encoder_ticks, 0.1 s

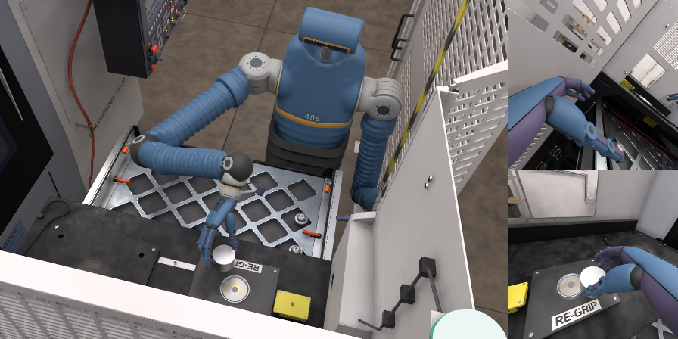R joints 77 37 -51 109 -140 97 -75, 801 -142 284, 44 44 -79, 74 -67 4, 68, tips 6 32 147, 24 126 137, 7 103 142, -11 100 137. L joints 2 5 11 144 39 -63 68, 555 192 117, 50 -86 -10, -86 -50 -5, 116, tips 15 27 139, 23 -111 142, 6 -111 142, -11 -111 137. Torso joints 447. Camera 1445 -19 1460, -62 -9 -78, -22 97 7
2927,2467,1469,3286,450,3151,1189,68,6,32,147,24,126,137,7,103,142,-11,100,137,2070,2103,2171,3686,2488,1336,2819,116,15,27,139,23,-111,142,6,-111,142,-11,-111,137,447

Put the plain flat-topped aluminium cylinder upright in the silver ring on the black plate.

2935,2452,1449,3264,427,3161,1214,53,11,66,139,24,126,137,6,88,142,-9,83,137,2069,2103,2171,3686,2488,1337,2818,116,15,27,139,23,-111,142,6,-111,142,-11,-111,137,448
